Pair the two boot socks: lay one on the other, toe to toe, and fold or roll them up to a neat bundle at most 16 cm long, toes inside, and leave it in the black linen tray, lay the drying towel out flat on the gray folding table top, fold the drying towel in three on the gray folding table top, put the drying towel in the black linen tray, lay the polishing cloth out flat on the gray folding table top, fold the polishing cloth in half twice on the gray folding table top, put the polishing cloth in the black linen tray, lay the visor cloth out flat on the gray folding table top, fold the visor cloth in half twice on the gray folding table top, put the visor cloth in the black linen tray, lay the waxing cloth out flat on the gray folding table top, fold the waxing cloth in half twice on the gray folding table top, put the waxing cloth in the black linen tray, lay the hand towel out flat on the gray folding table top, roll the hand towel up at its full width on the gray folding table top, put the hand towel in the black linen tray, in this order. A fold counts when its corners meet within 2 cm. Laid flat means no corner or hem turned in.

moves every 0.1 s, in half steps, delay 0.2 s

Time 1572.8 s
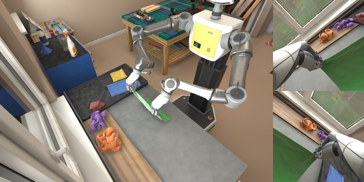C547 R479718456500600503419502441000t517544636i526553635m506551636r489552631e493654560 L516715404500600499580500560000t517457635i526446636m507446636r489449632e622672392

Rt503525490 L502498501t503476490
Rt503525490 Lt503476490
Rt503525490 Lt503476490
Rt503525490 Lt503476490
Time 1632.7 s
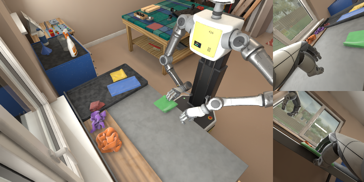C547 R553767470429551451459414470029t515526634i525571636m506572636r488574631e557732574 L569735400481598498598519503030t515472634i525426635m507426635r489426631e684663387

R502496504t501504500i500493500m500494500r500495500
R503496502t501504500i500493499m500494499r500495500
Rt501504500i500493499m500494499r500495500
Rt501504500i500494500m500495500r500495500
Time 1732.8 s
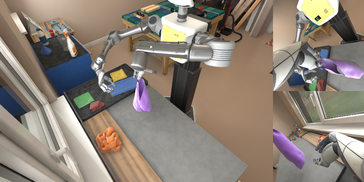C547 R442710461578556472465501406025t515530634i525572635m506571635r488572631e439670582 L493662432474596508479502402000t518453635i525443636m506448636r489448632e579597388

R528510481499496494500 L522498513501508498500t502478491
R529510479497494493500 L522498511501508498500t502478491
R529512479496494495500e505516472 L520498509500508500500t502478491e499496502
R531510480498496496500 L519498511500508500500t502478491
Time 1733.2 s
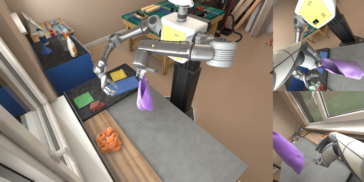C547 R448713456581552473468501405025t515530634i525572635m506571635r488572631e440675577 L497661434475596509473502404000t518453635i525443636m506448636r489448632e580597388

R529510484498496496500 L521498512500508500500t502478491
R530512485499494494500 L521500512500508500500t502478491
R531512483499494494500 L520500509498508499500t502478491
R533510484499496494500 L520498509498506499500t502478491
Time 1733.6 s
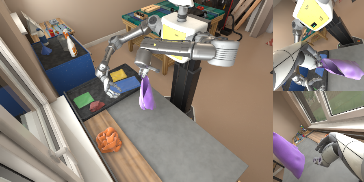C547 R454716452584548476472500404025t515530634i525572635m506571635r488572631e441678573 L501661437475596511468502405000t518453635i525443636m506448636r489448632e582597388

R534510487498496496500 L521498512500506500500t502478491
R535510488498496496500 L520498514500508500500t502478491
R535512488498494496500 L521498512501508498500t502478491
R532514489499494494500 L521498512501506498500t502478491
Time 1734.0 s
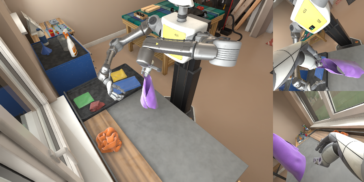C547 R461718449587545478476500403025t515530634i525572635m506571635r488572631e443682569 L505662439476596511463502407000t518453635i525443636m506448636r489448632e584597388

R532514489499496494500 L521500512500506500500t502478491e502496501
R531510490498496496500 L519498511500506500500t502478491
R527506492500496497500 L516498511500506500500t502478491
R517504497 L511498508t502478491
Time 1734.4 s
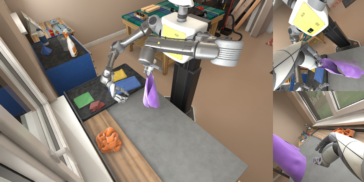C547 R468721447589541481479500402025t515530634i525572635m506571635r488572631e445686565 L508662441477596513459502409000t518453635i525443636m506448636r489448632e585596388

R508502499 Lt502478491
Lt502478491
Lt502478491
Lt502478491
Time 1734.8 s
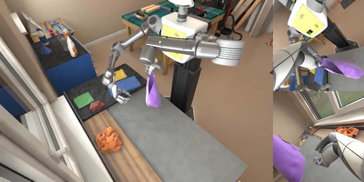C547 R471722446590540483481501402025t515530634i525572635m506571635r488572631e446688564 L510661442477596513457502410000t518453635i525443636m506448636r489448632e586596388

Lt502478491
Lt502478491
L499498504t502478491
Lt502478491
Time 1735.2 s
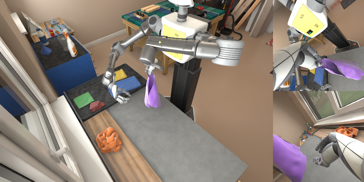C547 R470722446590540483481501402025t515530634i525572635m506571635r488572631e446688564 L510661442477596513457502410000t518453635i525443636m506448636r489448632e586596388

Lt502478491
Lt502478491
Lt502478491
Lt502478491
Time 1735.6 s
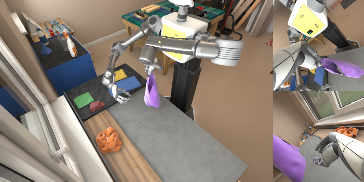C547 R470722446590540483481501402025t515530634i525572635m506571635r488572631e446688564 L510661442477596513457502410000t518453635i525443636m506448636r489448632e586596388

Lt502478491
Lt502478491
Lt502478491
Lt502478491
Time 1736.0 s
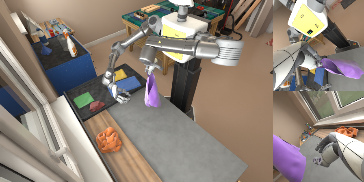C547 R470722446590540483481501402025t515530634i525572635m506571635r488572631e446688564 L510661442477596513457502410000t518453635i525443636m506448636r489448632e586596388

Lt502478491
Lt502478491
Lt502478491
Lt502478491
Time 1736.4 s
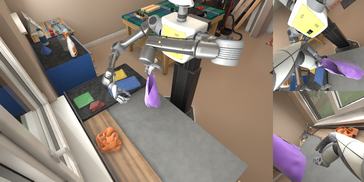C547 R470722446590540483481501402025t515530634i525572635m506571635r488572631e446688564 L510661442477596513457502410000t518453635i525443636m506448636r489448632e586596388

Lt502478491
Lt502478491
Lt502478491
Lt502478491
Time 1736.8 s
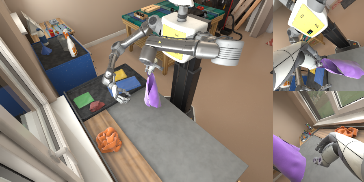C547 R470722446590540483481501402025t515530634i525572635m506571635r488572631e446688564 L510661442477596513457502410000t518453635i525443636m506448636r489448632e586596388

Lt502478491
Lt502478491
Lt502478491
Lt502478491
Lt502478491
Lt502478491
Lt502478491
Lt502478491
Lt502478491
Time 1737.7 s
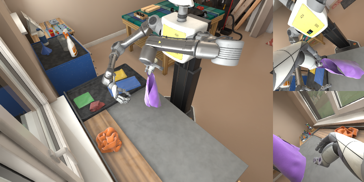C547 R470722446590540483481501402025t515530634i525572635m506571635r488572631e446688564 L510661442477596513457502410000t518453635i525443636m506448636r489448632e586596388

R500498503 Lt502478491
R497496505 L502498501500496500500t502478491
R493496510500502500500 L497500500500488500500t502478491
R490494515499504502500 L494498498500480500500t502478491
R485492518500506503500 L492498494500472500500t502478491
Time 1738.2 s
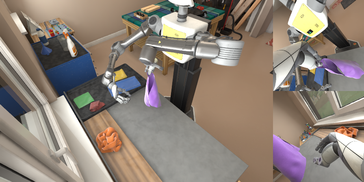C547 R470722446590540483481501402025t515530634i525572635m506571635r488572631e446688564 L510661442477596513458502409000t518453635i525443636m506448636r489448632e586596388

R483490520500508503500 L492496494499468502500t502478491e518492503
R486490520500508503500e492486521 L491498496499468502500t502478491
R483490520500508503500 L491498496499468502500t502479491
R485490518500508503500 L490498493500468500500t502479491
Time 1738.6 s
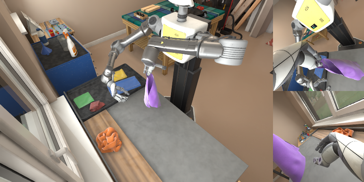C547 R467721449588542479477500403025t515530634i525572635m506571635r488572631e445686568 L508662441475597508476502403000t518453635i525442636m506448636r489448632e589595388

R485492518502508501500 L489498492502468501500t502479491
R487492518502506501500 L489498492500468503500t502479491
R487492518500506503500 L490498493499468502500t502479491e513486506
R490492518499508502500 L491496496500468500500t502479491
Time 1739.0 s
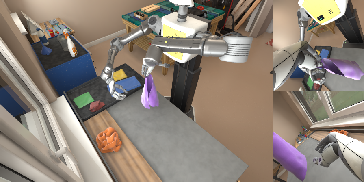C547 R463719452586543474471501404025t515530634i525572635m506571635r488572631e443683574 L505661439474597502499502400000t518453635i525442637m506449636r489448632e594593388

R490492518499508502500 L491496496500468500500t502479491
R493494517500506503500 L489496495499468502500t502479491
R491494516500506503500 L490498493499468502500t502479491e506480512
R492494514500508503500 L492498494500468500500t502479491
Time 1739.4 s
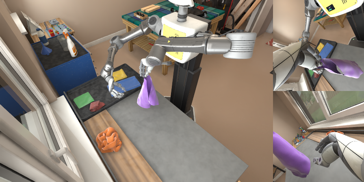C547 R460718455584544469466500406025t515530634i525572635m506571635r488572631e443681579 L502661437474597496523502403000t518452634i525442637m506449636r489448632e597590390

R494494515500508503500 L491498496500468500500t502479491
R494494515502508501500 L489498495499468502500t502479491
R494494515502508501500e495482514 L489498495500468500500t502480491e495466521
R498494513502506501500 L490498493500468500500t502480492
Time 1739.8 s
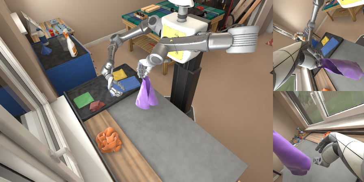C547 R458717458581546465461500408025t515530634i525572635m506571635r488572631e442678584 L500661435476597490545502411000t518452634i525442637m506449636r489448632e598585393

R498494513500506503500 L489498495500468500500t502480492
R498494516500508503500 L487498494502468501500t502480492
R497494518500508503500 L489498492502468501500t502480492e485472521
R500494517502508501500 L490500493500468500500t502480491e488492506
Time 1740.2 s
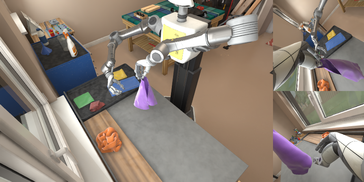C547 R457717460579548462456501410025t515530634i525572635m506571635r488572631e441674588 L497661434480597485565502424000t518452634i525442637m506449636r489448632e597578398

R500496514502508501500 L490500493500468500500t502480491e490512490
R501496513502506501500 L489500492500468500500t502480492
R501494513500506503500 L489498492502468501500t502480492
R504494515500508503500 L489498495502468501500t502480492
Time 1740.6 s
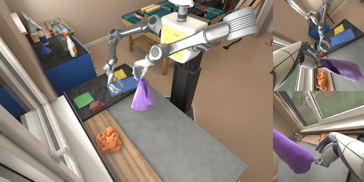C547 R456716464576549457451501413025t515530634i525572635m506571635r488572631e440669592 L494661432484597482581502441000t518452634i525442637m506449636r489448632e596575400

R504496512 L494498498502478501500t502480492
Lt502480492
Lt502480492
Lt502480492
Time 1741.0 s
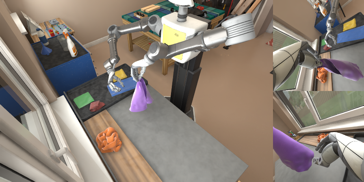C547 R455715466573550454447500415025t515530634i525572635m506571635r488572631e439663594 L492661430489597480591502459000t518451634i525441637m506449636r489448632e594578397

Lt502480492
Lt502480492
L502498501t502480492
R502498504500502500500 L498498499500490500500t502480491
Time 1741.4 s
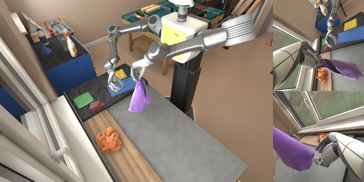C547 R455715466573550454447500415025t515530634i525572635m506571635r488572631e439664594 L491661430488597480592503460000t518451634i525441637m506449636r489448632e594579397

R504498508502506501500 L492498494500478500500t502480491
R507496507502506501500e482436485 L490498493500470500500t502480492
R507496507500506503500 L490500493500468500500t502480492
R507496507500508503500 L490500493500466500500t502480492
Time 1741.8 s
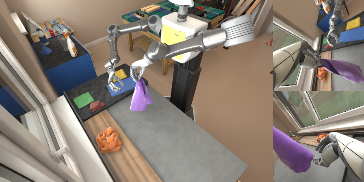C547 R456715467572551453445501416025t515530634i525572635m506571635r488572631e438660594 L490661430490597479594503467000t518451634i525441637m506449636r489448632e593579396

R506494509502508501500e484416457 L491500491503468500500t502480492
R504494508502508501500 L492498494503468500500t502480492
R505498506502506501500 L492498494500468500500t502481492
R507498505502506501500 L491498496500468500500t502481492e468492514
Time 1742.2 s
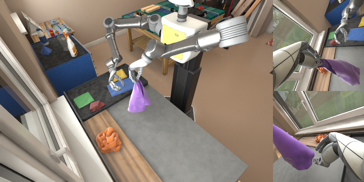C547 R456715468569551449440500420025t515530634i525572635m506571635r488572631e434641587 L488661428496598479599502490000t518451634i525441637m506449636r489448632e588580397

R508498503500506500500 L492498494502468501500t502481492
R508500503500506500500 L492498494500468503500t502481492
R506500502500506500500 L493498493500468503500t502481492
R506498502500506500500 L493498493502468501500t502481492
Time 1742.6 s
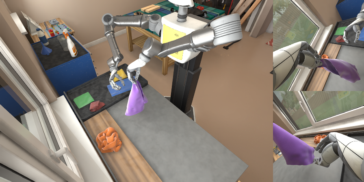C547 R456715469566552445436500423025t515530634i525572635m506571635r488572631e434634583 L486661426501598480599502514000t518451634i525441637m506449636r489448632e583578399

R506500502500506500500 L492498494502468501500t502481492e465486519
R506500502500506500500 L492498494500468500500t502481492
R506500502500506500500 L492498494500468500500t502481492
R506500502500506500500 L492498494502468501500t502481492
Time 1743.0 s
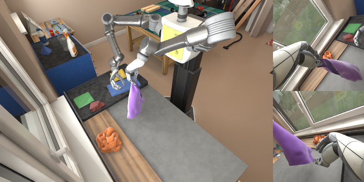C547 R457715469564551442433500426025t515530634i525572635m506571635r488572631e433632581 L483661425504598482593503537000t518451634i525441637m506449636r489448632e577577401

R507500500498506499500 L493498495502468501500t502481492
R507502500498506499500 L495496494502468501500t502481492
R509502501500506500500 L493496495499468502500t502481492
R508500499500506500500 L493498495499468502500t502481492
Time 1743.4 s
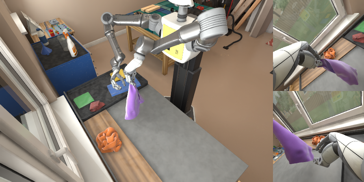C547 R458715469561551439429500429025t515530634i525572635m506571635r488572631e433631579 L481661423508599485581502558000t518451634i525441637m506449636r489448632e570574405

R508502499500506500500 L495500494502468501500t502481492e467494523
R508504499498506499500 L495498494502468501500t502481492
R510504497498506499500 L495496494502470501500t502481492
R508504499500506500500 L496496495502474501500t502481492
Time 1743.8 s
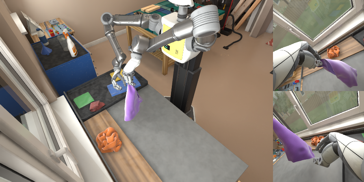C547 R459716469558550436426500433025t515530634i525572635m506571635r488572631e433630577 L479661422510599488566502575000t518450634i525441637m506449636r489448632e564573409

R507502497500504500500 L499498494500480500500t502481492
L502498497500488500500t502481492
Lt502481492
L503498500499498502500t502481492
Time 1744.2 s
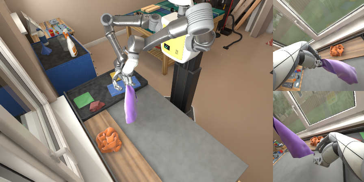C547 R460717468556550434424500436025t515530634i525572635m506571635r488572631e433631575 L478661420512599491550502587000t518450634i525441637m506449636r489448632e560572412

Lt502481492
Lt502481492
Lt502481492
Lt502481492
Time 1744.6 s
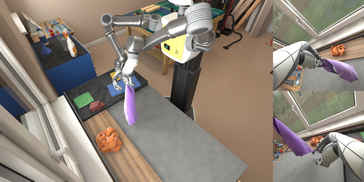C547 R460717468556549434424500436025t515530634i525572635m506571635r488572631e433631575 L478661420511599491548502588000t518450634i525441637m506449636r489448632e559572413

Lt502481492
L504498498t502481492
Lt502481492
Lt502481492
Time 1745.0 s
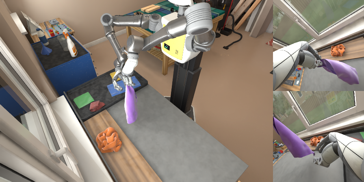C547 R460717468556549434424500436025t515530634i525572635m506571635r488572631e433631575 L478661420512599491548502588000t518450634i525441637m506449636r489448632e559572413

Lt502481492
Lt502481492
Lt502481492
Lt502481492
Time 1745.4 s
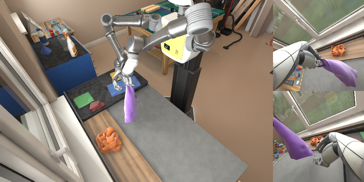C547 R460717468556549434424500436025t515530634i525572635m506571635r488572631e433631575 L478661420512599491548502588000t518450634i525441637m506449636r489448632e559572412

Lt502481492
Lt502481492
Lt502481492
Lt502481492
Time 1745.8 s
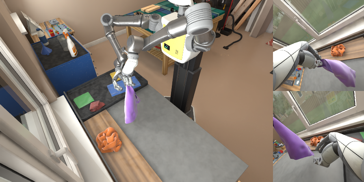C547 R460717468556549434424500436025t515530634i525572635m506571635r488572631e433631575 L478661420512599491548502588000t518450634i525441637m506449636r489448632e559572412

Lt502481492
Lt502481492
Lt502481492
Lt502481492
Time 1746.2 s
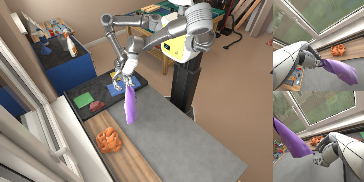C547 R460717468556549434424500436025t515530634i525572635m506571635r488572631e433631575 L478661420512599491548502588000t518450634i525441637m506449636r489448632e559572412

Lt502481492
Lt502481492
Lt502481492
Lt502481492
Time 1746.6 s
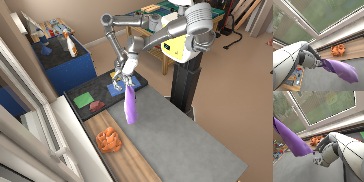C547 R460717468556549434424500436025t515530634i525572635m506571635r488572631e433631575 L478661420512599491548502588000t518450634i525441637m506449636r489448632e559572412

Lt502481492
Lt502481492
Lt502481492
Lt502481492
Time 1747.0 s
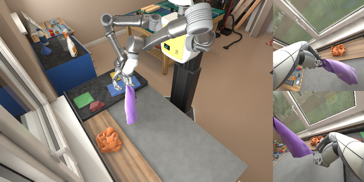C547 R460717468556549434424500436025t515530634i525572635m506571635r488572631e433631575 L478661420512599491548502588000t518450634i525441637m506449636r489448632e559572412

Lt502481492
Lt502481492
Lt502481492
Lt502481492
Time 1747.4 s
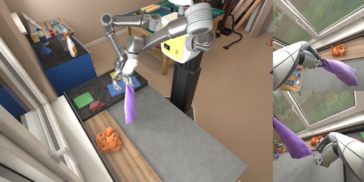C547 R460717468556549434424500436025t515530634i525572635m506571635r488572631e433631575 L478661420512599491548502588000t518450634i525441637m506449636r489448632e559572412

Lt502481492
Lt502481492
Lt502481492
Lt502481492
Lt502481492
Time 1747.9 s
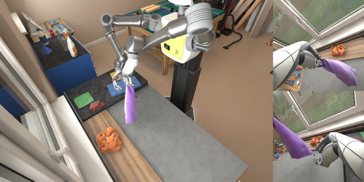C547 R460717468556549434424500436025t515530634i525572635m506571635r488572631e433631575 L478661420512599491548502588000t518450634i525441637m506449636r489448632e559572412

Lt502481492
Lt502481492
Lt502481492
Lt502481492
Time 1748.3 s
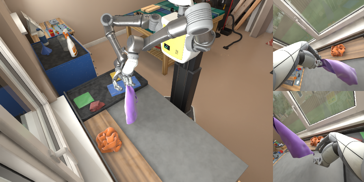C547 R460717468556549434424500436025t515530634i525572635m506571635r488572631e433631575 L478661420512599491548502588000t518450634i525441637m506449636r489448632e559572412

Lt502481492
Lt502481492
Lt502481492
Lt502481492
Lt502481492
Lt502481492
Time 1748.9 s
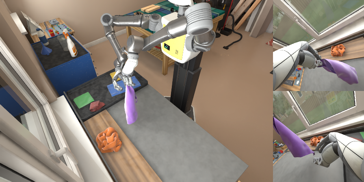C547 R460717468556549434424500436025t515530634i525572635m506571635r488572631e433631575 L478661420512599491548502588000t518450634i525441637m506449636r489448632e559572412

Lt502481492
Lt502481492
Lt502481492
Lt502481492
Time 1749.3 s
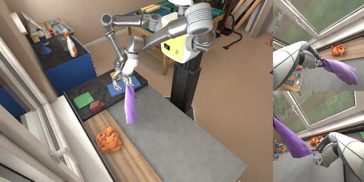C547 R460717468556549434424500436025t515530634i525572635m506571635r488572631e433631575 L478661420512599491548502588000t518450634i525441637m506449636r489448632e559572412

Lt502481492
Lt502481492
Lt502481492
Lt502481492
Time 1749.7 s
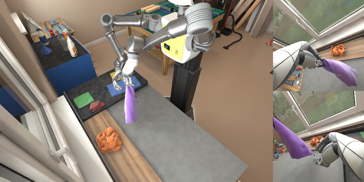C547 R460717468556549434424500436025t515530634i525572635m506571635r488572631e433631575 L478661420512599491548502588000t518450634i525441637m506449636r489448632e559572412

R502498501 Lt502481492
R498494510502500504500 L504498501501498498500t502481492
R489490522504498505500 L505498503t502481492
R481486533506494509500 L507496507503498500500t502481492
R477484543508492513500 L510496510503496500500t502481492
